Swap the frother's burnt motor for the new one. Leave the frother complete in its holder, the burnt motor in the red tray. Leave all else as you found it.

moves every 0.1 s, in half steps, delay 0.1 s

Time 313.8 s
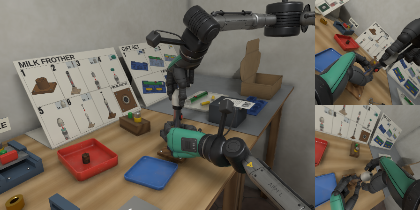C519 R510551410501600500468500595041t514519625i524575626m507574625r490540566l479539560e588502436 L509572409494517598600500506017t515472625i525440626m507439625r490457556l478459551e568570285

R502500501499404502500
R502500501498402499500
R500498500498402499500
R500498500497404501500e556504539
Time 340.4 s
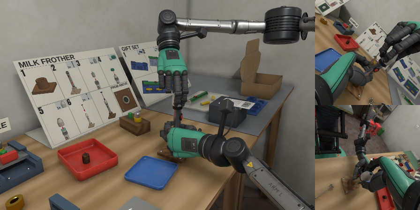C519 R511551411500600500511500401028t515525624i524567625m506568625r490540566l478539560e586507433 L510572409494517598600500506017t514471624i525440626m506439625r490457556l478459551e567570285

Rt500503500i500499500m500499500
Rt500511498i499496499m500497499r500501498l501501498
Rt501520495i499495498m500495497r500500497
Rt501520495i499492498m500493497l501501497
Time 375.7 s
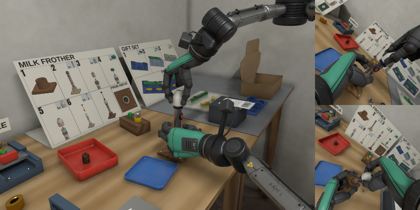C519 R510552411499600500425500566023t515527624i523563625m507567625r490543556l478542551e597494445 L510572410495517598600500506030t515476624i524430625m506431625r490460566l478461559e568570286

R500502500500464500500e522496517
R502500501500466500500 L500500500
R501500503498468499500
R502502501498470499500
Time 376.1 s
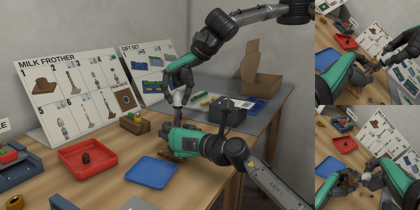C519 R510552411499600500412499547023t515527624i523563625m507567625r490543556l478542551e602494449 L510572410494517598600500506030t515476624i524430625m506431625r490460566l478461559e568571286

R502502501498476499500
R502502501500486500500
R500502500500494500500
hold
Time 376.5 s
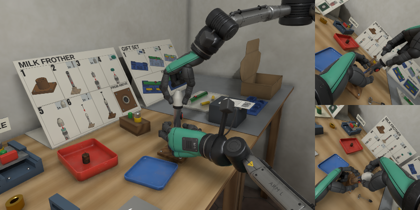C519 R511552411500600500406500534023t515527624i523563625m507567625r490543556l478542551e605494451 L510572410494517598600500506030t515476624i524430625m506431625r490460566l478461559e568571286

hold
hold
R501502498500504500500t500521494i499492498m499488496 Lt500495500i500504500m500505500
R499502497500508500500t500522494i499491498 L499500497
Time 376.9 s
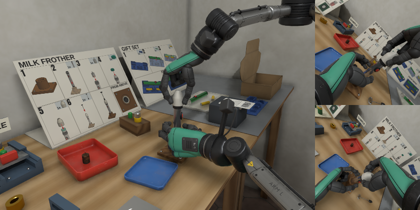C519 R510552411500600500406500533023t515527624i523563625m507567625r490543556l478542551e605495451 L510572410494517598600500506030t515476624i524430625m506431625r490460566l478461559e568571286

R498502495500510500500t500522493 Lt500495500i500504500m500505500
R498502495500510500500 L500500496t500495500i500504500m500505500
Lt500498500i500504500m500505500
R499502497499504497500 Lt500501500i500504500m501500500
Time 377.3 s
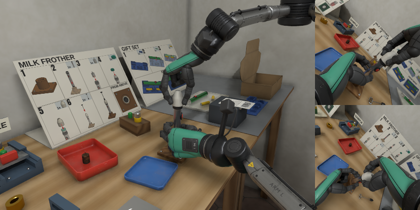C519 R510552410499600500408499539023t514527625i524563625m507567625r490543556l478542551e604495450 L510572409494517598600500506020t515471625i524436625m506436626r490460566l478461559e568570286

Lt500496499i500501500m500502499
Lt501486496i499504498m500506497r500500498l501500498
L500498500t502479493i498507497m499510496r500500497
Rt503522493m499487495 Lt502477492i498509497m499511495l501500497
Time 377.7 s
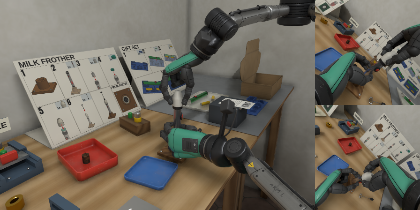C519 R510552410500600500408500540022t514527625i524562625m507567625r490543556l478542551e603495450 L510572409494517598600500506018t515470624i524437625m506437625r490460565l479461558e568570285

Lt502479493r500500497
Lr500500497l501500498
Ll501500498
Lr500500497l500500498
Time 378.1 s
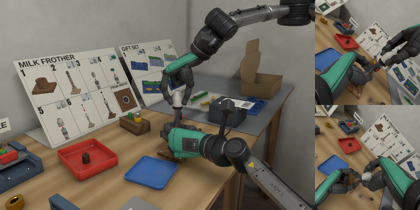C519 R510552410500600500408500540022t514527625i524562625m506567625r490543556l478542551e603495450 L510572409494517598600500506017t515469624i523437625m506437625r490460562l479460556e568570285

hold
Lr500499497l500500498
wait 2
Rt501512497i499496499m500493498 Lr500499498l500499498
Rt499500500i500499500m500499500
Rt500499500i500501500m500501500
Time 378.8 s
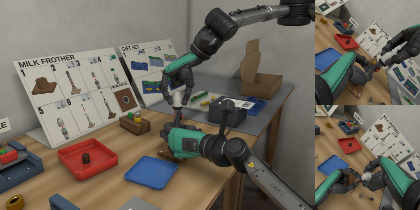C519 R510552410500600500408500540023t514527625i524563625m506567625r490543556l478542551e603495450 L510572409494517598600500506017t515469624i523437625m506437625r490459558l479460552e568570285

Rt500499500i500502500m500502500 Lr499499499l500499499
Rt500499500i500503500m500502500
Rt500498500i500503500m500502500
Rt501492500i500511500m500508500r500499502l500499503
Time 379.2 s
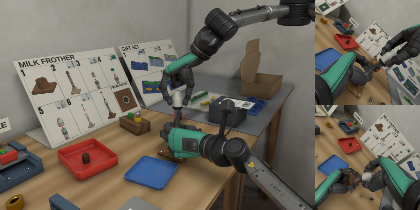C519 R510552410501600499408501540027t514525625i524565625m506570625r490543556l478542551e603495450 L510572409494517598600500506017t515469624i523437625m506437625r490458556l478459551e568570285

Ri499512500m500510500r500498506
Ri500508500m500506500r500499505l501498506
Rm500501500l501499504
Rm500497500r500500502l500500503
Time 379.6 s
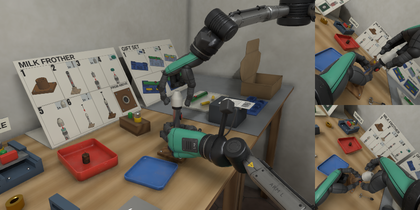C519 R510552410501600499408501540045t515518625i524577625m506579626r490541561l478540554e603495450 L510572409494517598600500506017t515469624i523437625m506437625r490458556l478459551e568570285

Rm500498500r500500502l500500502
hold
Rr500500502
Rl501500501
Rr500500502
Rr500499501
R500496500r500499501l500499501
R500482500
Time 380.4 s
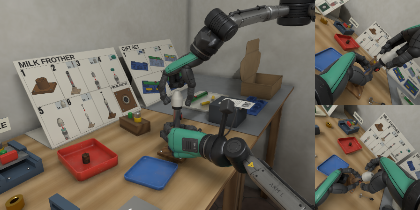C519 R510552410501600499408501540044t515517625i524577625m506577626r490541565l479540559e603495450 L510572409494517598600500506017t515469624i523437625m506437625r490458556l478459551e568570285

R500468500
R500460500
R501458498e504478500
R501460498e504478500
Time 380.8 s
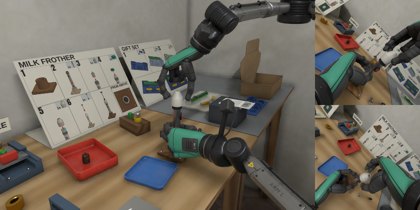C519 R510547410501600499408501540044t515517625i524577625m506577626r490540566l478539560e603493450 L510572409494517598600500506017t515469624i523437625m506437625r490458556l478459551e568570285

R503466499502500501500e504482500
R504476505e504486500
R508484511503498499500e512492507
R518492526e523498515
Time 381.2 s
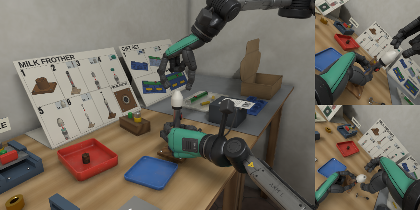C519 R510540410500600500408500540044t515517625i524577625m506577626r490540566l478539560e604489450 L510572409494517598600500506017t515469624i523437625m506437625r490458556l478459551e568570285

R526496540504498497500e532500520
R527494550505498498500e540496523
R530498549505496498500
R529502546504496497500
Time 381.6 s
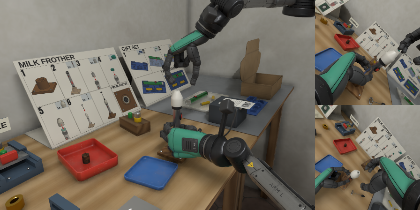C519 R515539417501600503408500538044t515517625i524577625m506577626r490540566l478539560e610488453 L510572409494518598600500506017t515469624i523437625m506437625r490458556l478459551e568570285

R528508543504496497500
R527514542505498498500
R528520543506498497500
R528526543506496497500
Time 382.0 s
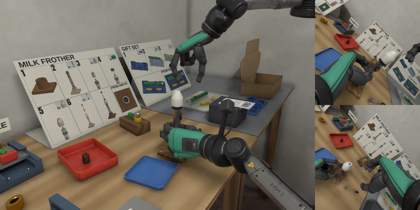C519 R520540427502600506407500536044t515517625i524577625m506577626r490540566l478539560e617490457 L510572409494517598600500506017t515469624i523437625m506437625r490458556l478459551e568570285

R529532539506496497500e536508513
R528536536505496498500e531510510
R526534535505496498500e529512509
R524538532505496498500e526514508
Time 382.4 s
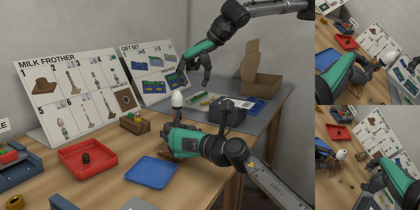C519 R526546435503599510406500534044t515517625i524577625m506577626r490540566l478539560e624491460 L510572409494517598600500506017t515469624i523437625m506437625r490458556l478459551e568570285

R519538527505496498500
R514538520505498498500
R514540515504498497500
R509536512504498497500
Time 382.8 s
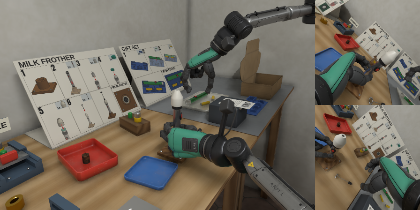C519 R530554441504599514405500531044t515517625i524577625m506577626r490540566l478539560e629494461 L510572409494517598600500506017t515469624i523437625m506437625r490458556l478459551e568570286

R510536510503498499500
R509538508503498499500
R509538508
R506538506503500499500
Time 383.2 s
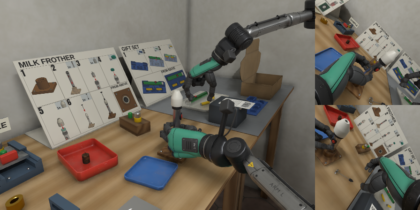C519 R532562443505599516405500530044t515517625i524577625m506577626r490540566l478539560e630498461 L510572409494517598600500506017t515469624i523437625m506437625r490458556l478459551e568570285

R503534504
R501534503e494508499
R499530502502498501500
R499518502
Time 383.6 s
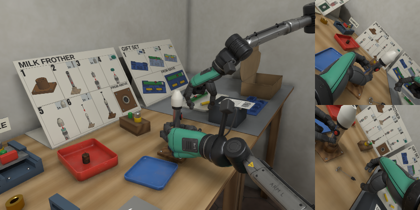C519 R533569444506598517405500530044t515517625i524577625m506577626r490540566l478539560e630500461 L510572409494517598600500506017t515469624i523437625m506437625r490458556l478459551e568570285

hold
R500500500
R501500498
hold
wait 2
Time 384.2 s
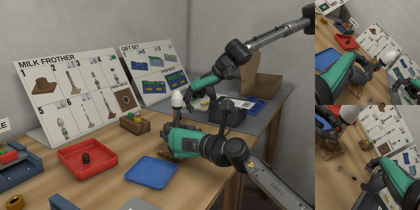C519 R533572444505598518404500529044t515517625i524577625m506577626r490540566l478539560e630501461 L510572409494517598600500506017t515469624i523437625m506437625r490458556l478459551e568570285

Rt500497500i499504501m500495498
Rt500488501i497514502m499480487
Rt500478500i495523500m499472471
Rt500475498i494524497m500474458
Rt500482497i494515496m501487464
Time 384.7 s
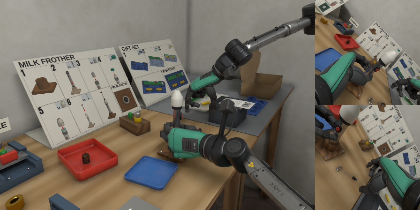C519 R533572444505598518404500529057t515502626i520595627m505552605r490540566l478539560e630501461 L510572409494517598600500506017t515469624i523437625m506437625r490458556l478459551e568570285

Rt500490498m501495481
Rm501498493
Ri499501500m500500496
hold
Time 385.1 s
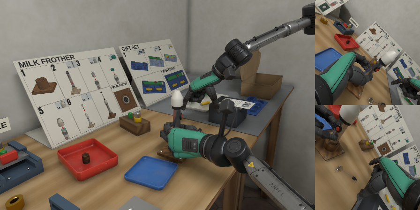C519 R533572444505598518404500529071t515488623i516605623m506543577r490540566l478539560e630501461 L510572409494517598600500506017t515469624i523437625m506437625r490458556l478459551e568570285

R500502500t500505501i499487502
R500506500t500511502i500488502
R500510500t500516501i500489501
R500512500t500513500i500491500
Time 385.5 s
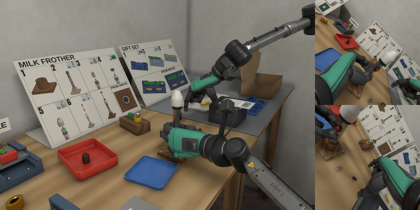C519 R533573444505598518404500529059t515495624i515594626m506544574r490540566l478539560e630501461 L510572409494517598600500506017t515469624i523437625m506437625r490458556l478459551e568570285

R500512500t500510500i500489500
R501512498t500510500i500489500
R501514498t500513500i500489500
R500516500t500511500i500488500
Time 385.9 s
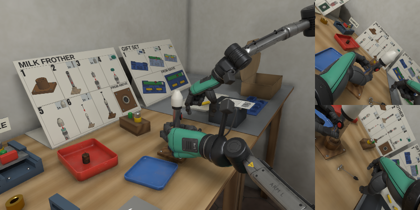C519 R533575444505598518404500529038t515510625i515582626m506544574r490540566l478539560e629503461 L510572409494517598600500506017t515469624i523437625m506437625r490458556l478459551e568570285

R502516501t500510500i500488500
R502516501t500509500i500489500
R502516501t500509500i500494500
R500516500t500501499i500496499
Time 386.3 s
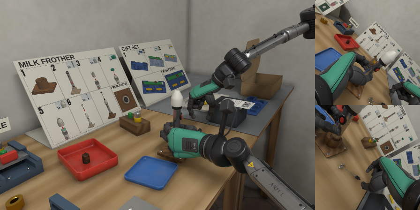C519 R533579444505598518404500529019t515522625i515569626m506544574r490540566l478539560e629504461 L510572409494517598600500506017t515469624i523437625m506437625r490458556l478459551e568570285

R500516500t501508498i501489497m500500498r500500499l501501499
R498516499t500502500i500499500m500500501r500500501l501500500
R498514499t501507499i501495499m500500499r500500499l500500499
R500514500t501512497i502490497m500500497r500500497l500500498
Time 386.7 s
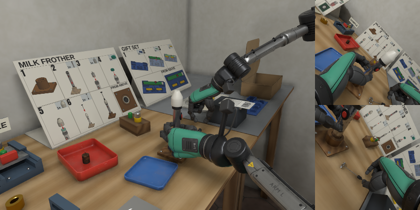C519 R533582444505598518404500529010t515528624i516563625m506544574r490540566l479539559e628506461 L510572409494517598600500506017t515469624i523437625m506437625r490458556l478459551e568570285

R502512501t500499500i500501500m500500501r501500500l500500501
R501512498i498507502m500500502r500500501
R501510498t499492502m500500502r500500502
R501510498m500500501
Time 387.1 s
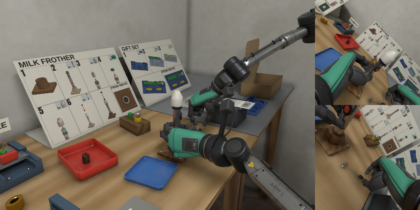C519 R533585444505598518404500529009t516529623i516564625m506544574r490540565l479539560e628507460 L510572409494517598600500506017t515469624i523437625m506437625r490458556l478459551e568570285

R500508500i500501500e494496499
Re494494499
hold
hold
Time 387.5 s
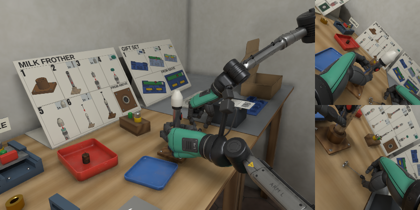C519 R533586444505598518404500529013t515527624i515566625m506544575r490540566l479539560e627507460 L510572409494517598600500506017t515469624i523437625m506437625r490458556l478459551e568570285

Lt501480493i500509497m500510497r500499500
Rt500502500i500498500
R500502500t500503499i500497499m500500499l500500499
R499506502501500503500t501510498i501490497m500500497r500500498l500500498
R499508502t500500501i500499500m500500499r500500501l501500500
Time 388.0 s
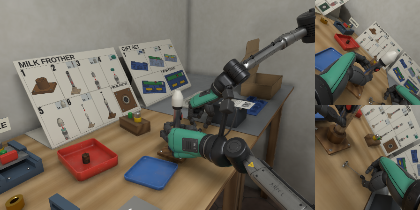C519 R533586444505598518404500529011t515528624i515564625m506544574r490540566l479539560e627507460 L510572409494518598600500506017t515469624i524437625m506437626r490457556l478459551e568570285

R501510503t501506499i501494499m500500499r500500499l501500499
R502508501t501511497i502489497m500500497r500500497l501501498
R502508501t499498501i499503501m500500502r500500501l500500501
R500506500t499494502m500500502r500500502l500500501
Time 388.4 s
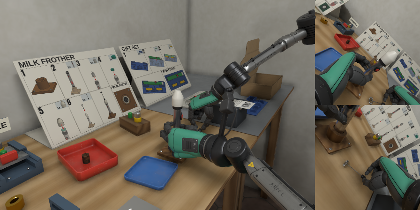C519 R533588445504598518404498529000t516536623i517556623m506544572r490540564l479539558e627508460 L510572409494518598600500506017t515469624i524437625m506437626r490457556l478459551e568570285

Rm500500502r500500502
R500504500m500500501
R500504500t500499500
hold
